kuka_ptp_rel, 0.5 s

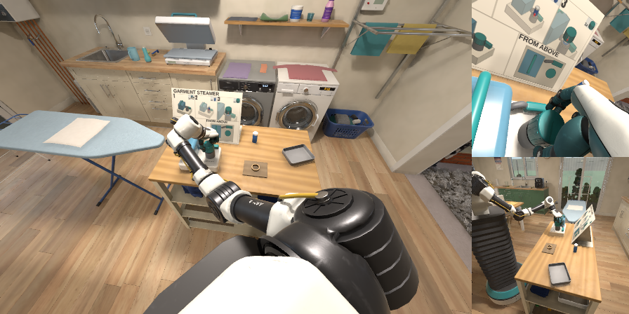R joints 38 -5 67 -38 -91 67, 582 -286 134, 1 1 -100, 35 -94 -1, 58, tips 15 11 124, 24 83 125, 6 83 126, -10 40 66, -21 40 59. Torso joints 457. Base. Head -38 49. Camera 53 -50 696, 52 -40 -76, -61 -79 0

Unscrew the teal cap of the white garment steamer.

PTP_REL {A1 13.82, A2 0.04, A3 -25.59, A4 1.53, A5 -11.67, A6 36.28}
GRIP(47.3)
SET_thumb({thumb_x 0.0, thumb_y 5.3, thumb_z 0.0})
SET_index({index_x -0.5, index_y -5.4, index_z 0.0})
SET_middle({middle_x -0.1, middle_y -5.1, middle_z 0.1})
